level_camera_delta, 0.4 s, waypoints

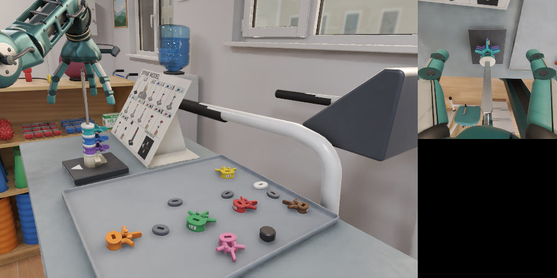R -331 146 781, 0 100 0, 13 1 -99, 148, tips 0 -85 153, 74 43 153, -73 42 152. Base. Camera 1231, 1 31 95, 100 -4 0

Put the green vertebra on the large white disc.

R535490486t500501500i500500500m500500500 B500500500
